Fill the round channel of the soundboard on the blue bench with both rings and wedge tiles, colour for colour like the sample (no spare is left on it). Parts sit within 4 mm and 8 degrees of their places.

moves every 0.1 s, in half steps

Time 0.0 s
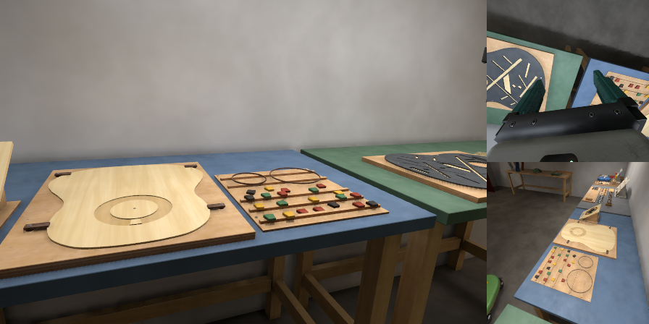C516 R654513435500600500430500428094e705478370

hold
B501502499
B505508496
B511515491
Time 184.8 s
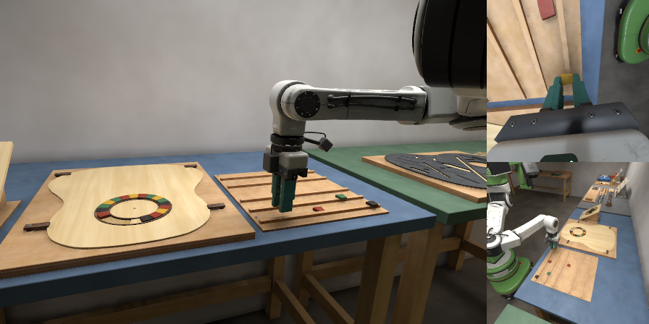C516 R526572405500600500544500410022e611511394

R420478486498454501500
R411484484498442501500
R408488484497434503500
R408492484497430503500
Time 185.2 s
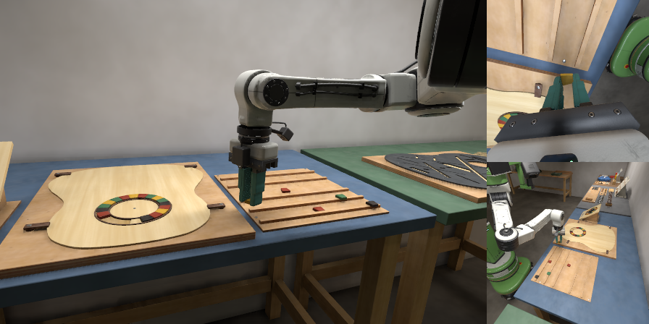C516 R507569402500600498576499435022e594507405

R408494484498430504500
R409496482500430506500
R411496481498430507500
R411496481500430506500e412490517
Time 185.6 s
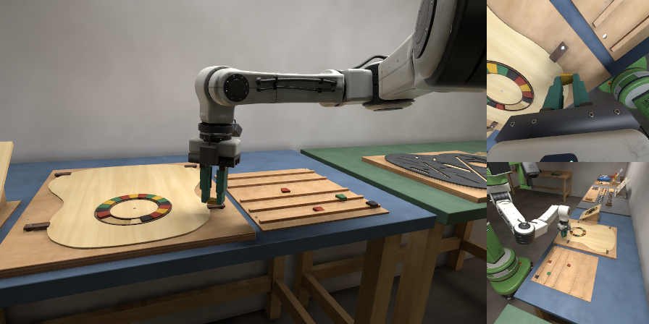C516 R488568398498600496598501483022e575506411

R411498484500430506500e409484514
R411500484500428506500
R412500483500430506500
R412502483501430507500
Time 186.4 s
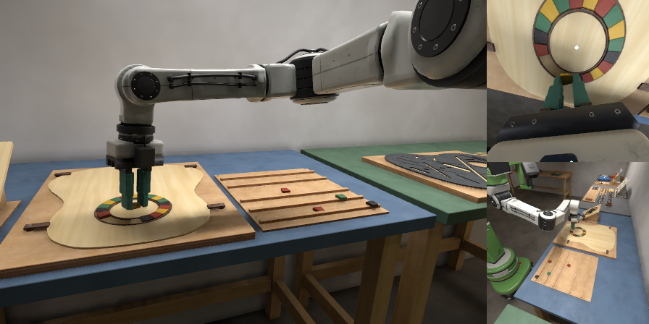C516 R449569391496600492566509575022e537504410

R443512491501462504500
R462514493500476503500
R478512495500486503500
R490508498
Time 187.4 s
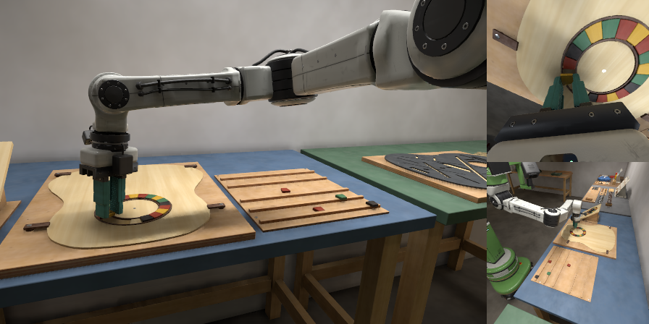C516 R440573389495599491549510587022e527505407

R500510500
R498512501
R498508501500502500500
R500504503500504500500
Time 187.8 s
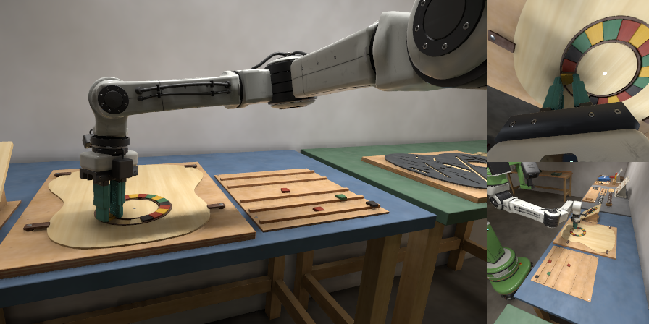C516 R439575389495599491549510587022e527506407

R502500506502506499500
R500502506506506498500
R497502503510506494500
R497502500510504494500
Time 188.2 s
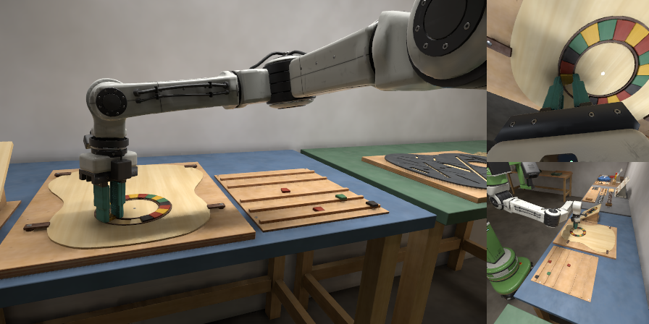C516 R439576390497600495553506585022e526506406

R499500498509502495500
hold
R500500500502500499500
hold
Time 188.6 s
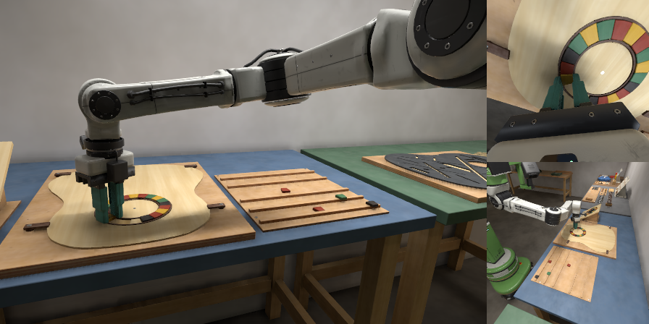C516 R439576390499600499554501584022e524505406

hold
R500500500500500500515
R502500499500500500512
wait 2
R500500500
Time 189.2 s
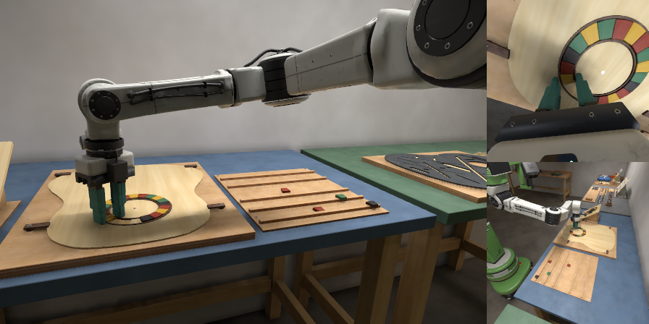C516 R439576390499600499554501584034e524505406

hold
R500498500
R500490500
R503480503
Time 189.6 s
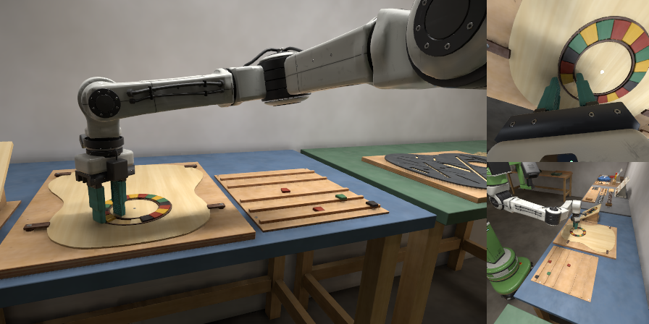C516 R439575390499600499554501584034e524505406

R517474511500510500500
R539472522500520500500
R564474535500534500500e563486522
R581480547500548500500e583486524
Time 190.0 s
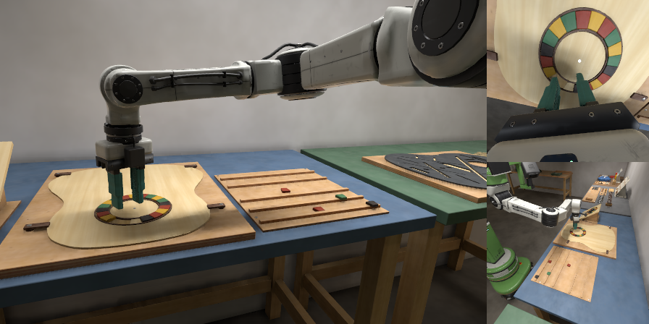C516 R449569396499600500569501572034e532502409

R595486556500560500500e597490522
R603492560499570498500e605500516
R607490564499574498500e607502509
R607488564499574498500e608496503
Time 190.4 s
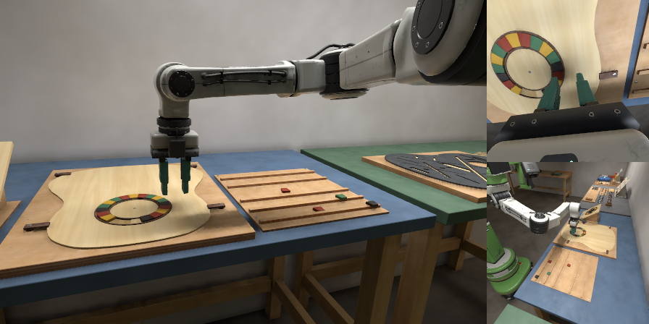C516 R471567409499600500596501529034e554501413

R608492566500574497500e607500496
R609496567500574497500e602500490
R609498567500574500500e601502483
R606500567500574500500e593502479
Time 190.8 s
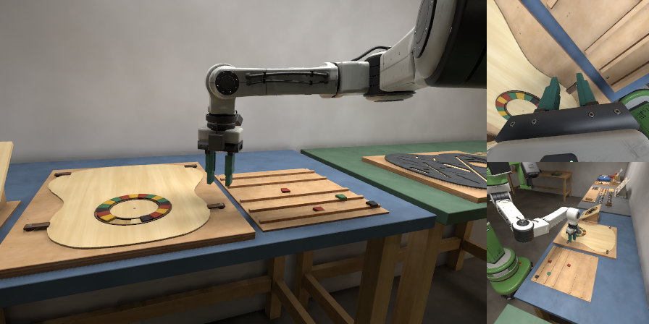C516 R495566424499600500596501474034e577501411

R605502566502574499500e584504476
R605508566500574497500e579506473
R604508564499574498500e570506472
R601508564500572500500e561508472
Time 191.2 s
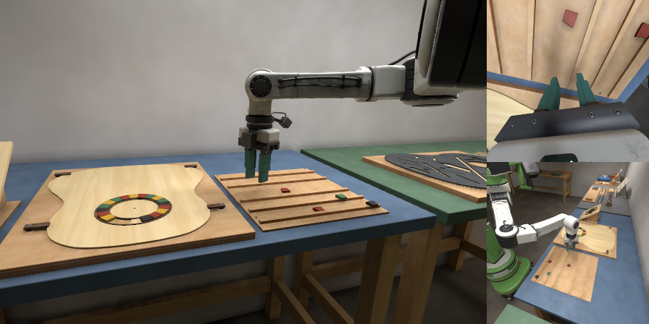C516 R514567436500600500573500432034e594502405

R593508560502568499500e553506473
R585512554502560499500
R567514543500548500500
R550514531500536500500
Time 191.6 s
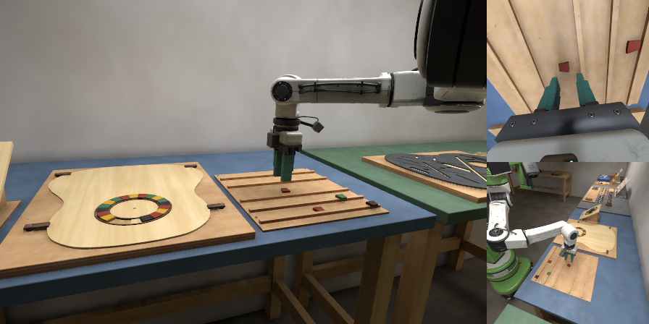C516 R533570449500600500533500406034e604505400

R532514520500524500500
R520512512502514499500
R510508505502506499500
R503506500500502500500
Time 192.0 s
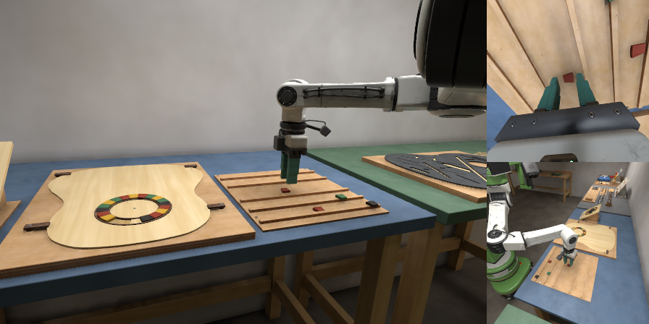C516 R537573451500600500524500403034e605507399

hold
hold
hold
R500512500500498500500
R499524498
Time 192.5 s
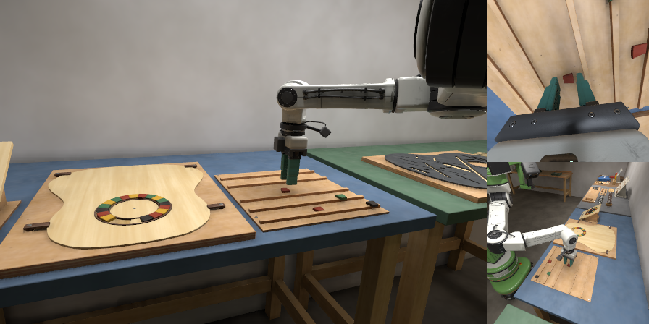C516 R537573451500600500524500403034e605508398

R499528498500498500500
R499522498
R499516498
R500508500e498498501
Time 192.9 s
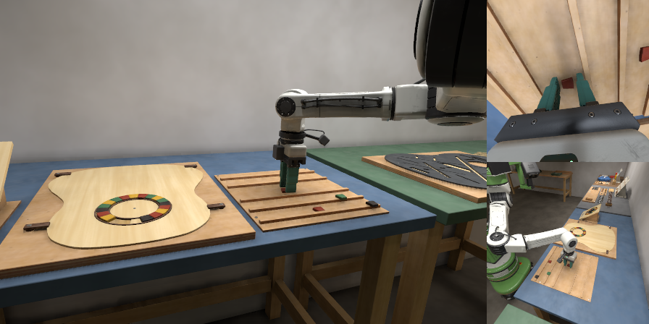C516 R537579451500600500525500403034e605511398

hold
hold
hold
R499500498500500500479
hold
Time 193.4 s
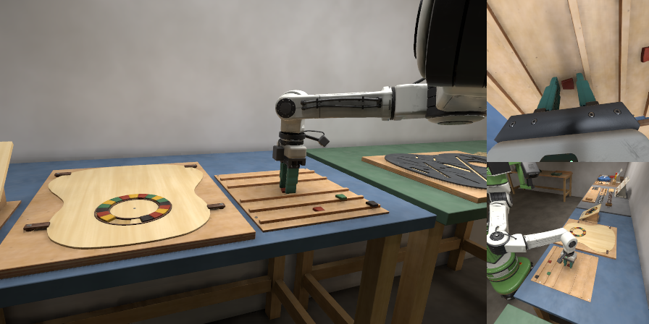C516 R537579451500600500525500403034e605510398

hold
hold
hold
hold
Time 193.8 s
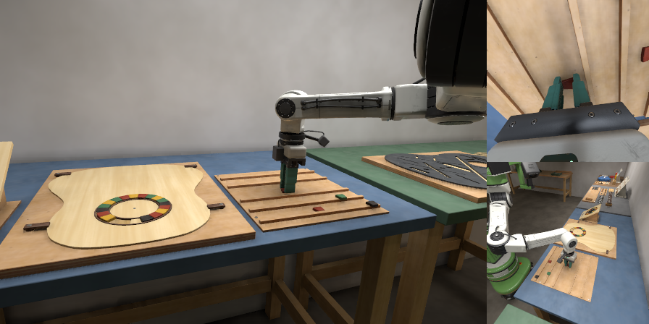C516 R537579451500600500525500403022e605510398

hold
hold
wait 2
R502488499
R502478499
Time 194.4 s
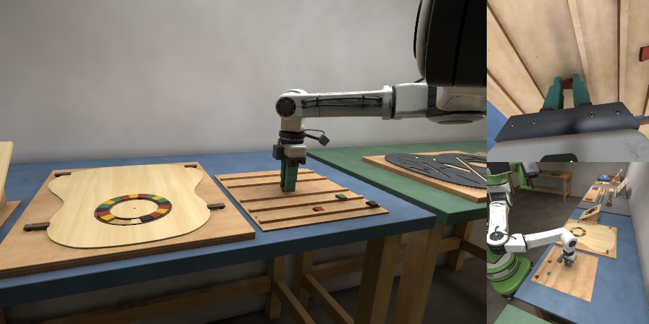C516 R537578451500600500525500403022e605510398

R493468495
R483466489
R464470476499504498500
R444478461497510500500
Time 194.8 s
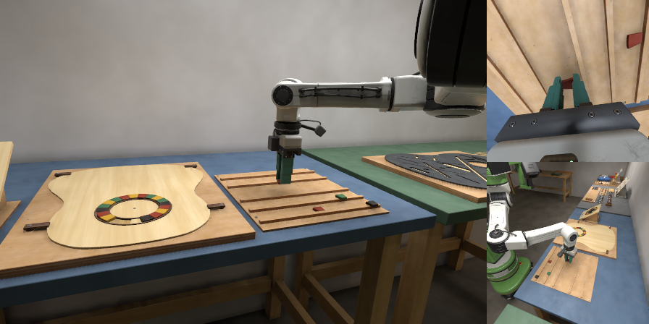C516 R531572447500600500523500403022e604507399

R422482448497512500500e469494519
R412484439497512500500e457496523
R399486430496512501500e444502526
R394490427496512501500e434506527
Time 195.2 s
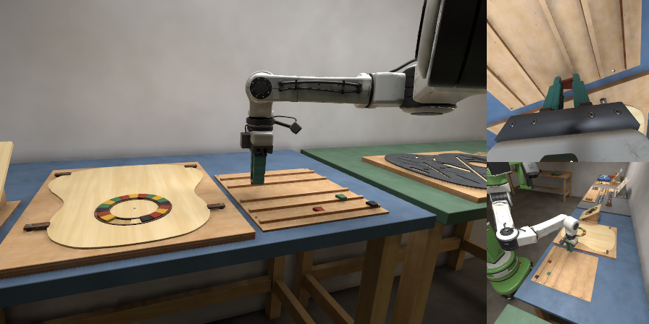C516 R512568433500600498514498401022e595507404

R391494427497512500500e425508526
R391496427497512500500e418510524
R390496428497512503500e413510521
R391496430497512503500
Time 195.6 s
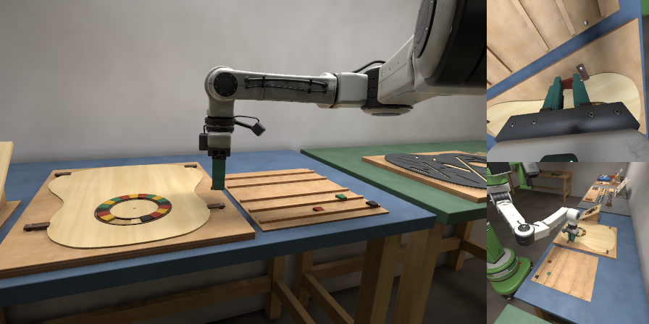C516 R488568418499600496504496400022e577508410

R393500428496512501500
R391506427497512500500
R393506426497512500500e393508501
R394508427497512500500e395506494
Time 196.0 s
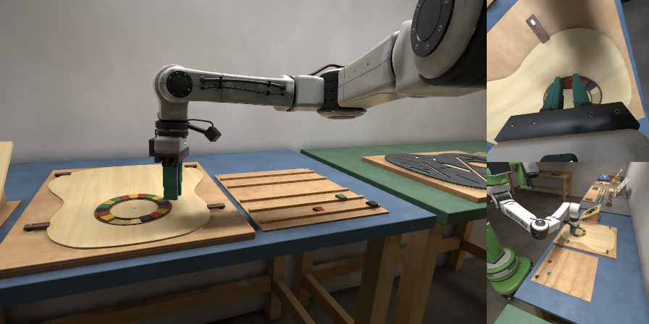C516 R465569402499600493495493400022e554511411

R405508434497512500500e404506489
R417508442497512503500
R434508453497512503500
R449508464497512500500
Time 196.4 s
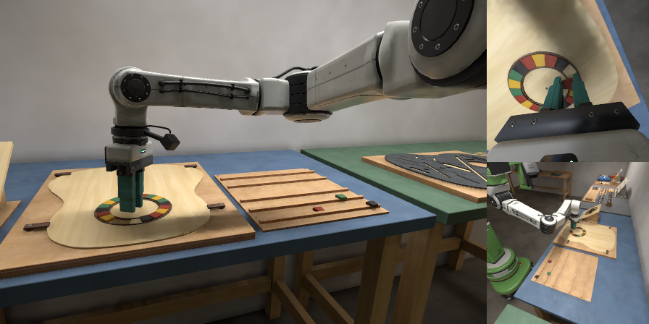C516 R449571390499600491486491401022e536513408

R468510477497510500500
R481510487498508501500
R492508494498506501500
hold
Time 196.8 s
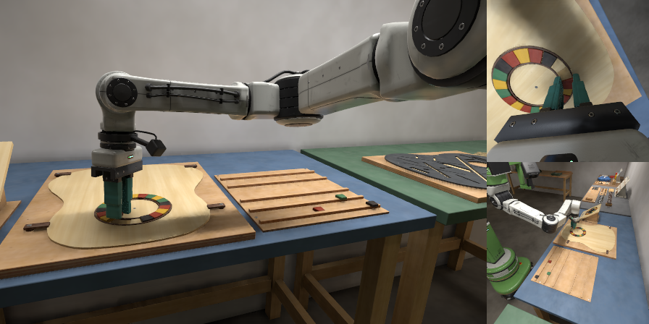C516 R445573388498599490481490402022e531515406

hold
R500500500
R500500500
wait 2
R500504500
R500510500
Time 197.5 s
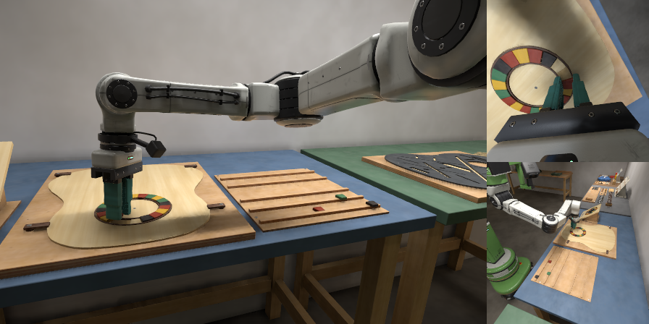C516 R445573388498599490481490402022e531515406

R500512500500502500500
R500510500
R498506504500504500500
R497502505502506499500
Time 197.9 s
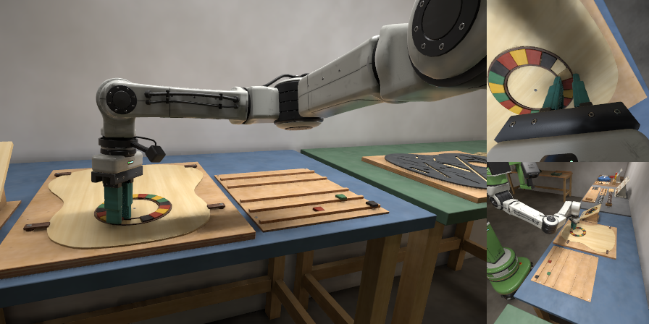C516 R445575388498599490479490403022e531517406

R495500504507506499500
R497502503512506498500e490488501
R499502498513504497500
R499502498510502497500
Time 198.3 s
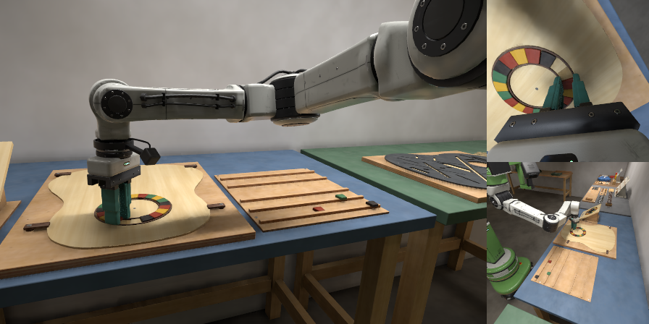C516 R444576388500600498475498403022e529515405

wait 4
R502502499
hold
hold
R502502499500500500515
R502502499500500500512
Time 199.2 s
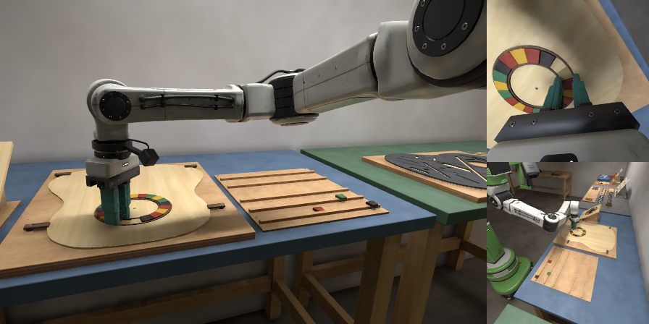C516 R444576388500600499475499403022e529515405

hold
hold
hold
hold
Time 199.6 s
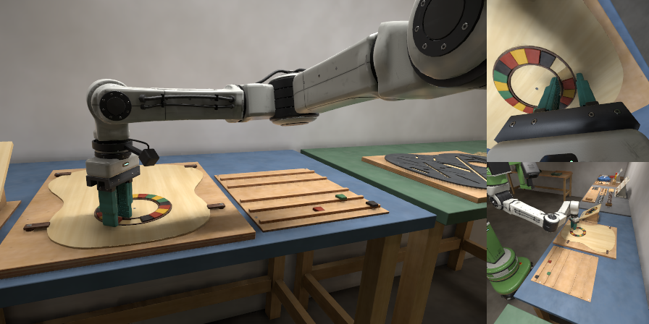C516 R444576388500600499475499403034e529515405

R502498499
R500488500
R511478504500506500500
R533474508500514500500
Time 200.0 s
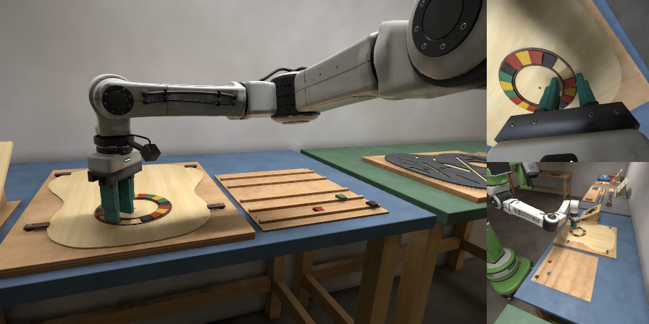C516 R446573389500600499472499404034e529514406

R560476515500526500500
R582482520500540500500e581502518
R600486523500552500500e599506516
R615486528499558498500e616510510
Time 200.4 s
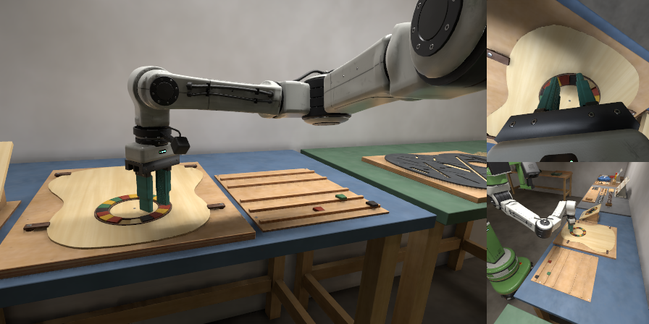C516 R465569393499600500443499418034e546514409

R624486532499562498500e625512502
R625488533499562498500e627512492
R625492533499562498500e626512482
R625496533500562497500e623514472
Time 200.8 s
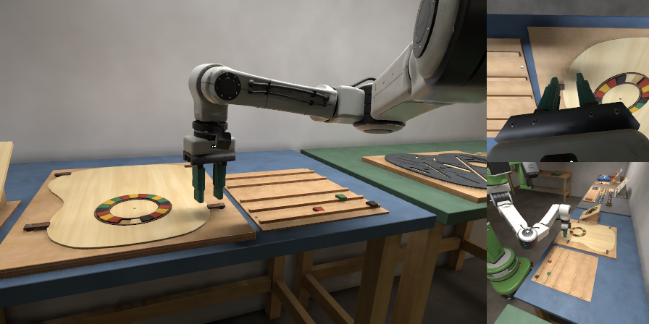C516 R491567401499600499413499452034e573517408

R625498533500562497500e623500466
R626500535500562500500e627474461
R630500537500562500500e628472450
R629500538499562498500e616490439
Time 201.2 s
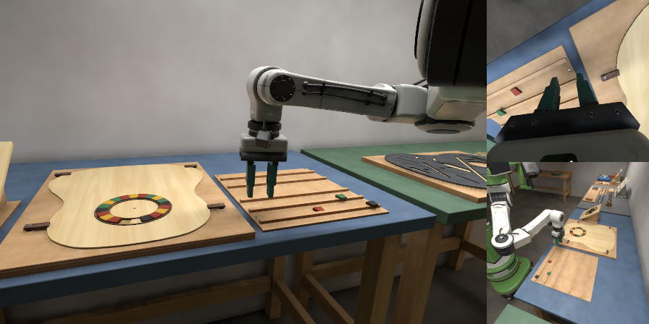C516 R518567408499600500400499496034e601514399

R625502536499562498500e604502431
R623504535500562497500e593504427
R625504533502562499500e583504422
R625504533500562500500e578502419
